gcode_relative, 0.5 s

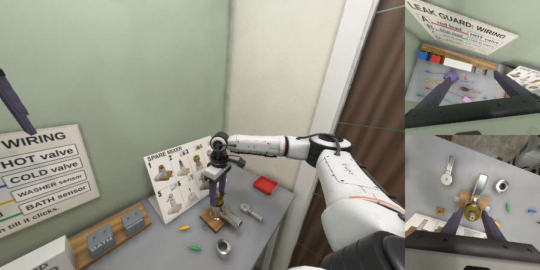R 409 -431 110, 0 0 -100, -12 99 0, 57. L 567 63 459, 31 -8 -95, 33 -93 19, 128. Base. Camera 136 -66 554, 66 -67 -33, -71 -70 0

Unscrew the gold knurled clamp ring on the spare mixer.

T1 G91 G1 X0.5 Y-0.4 Z-0.4 A-0.1 B0.0 C-52.4 S56.6
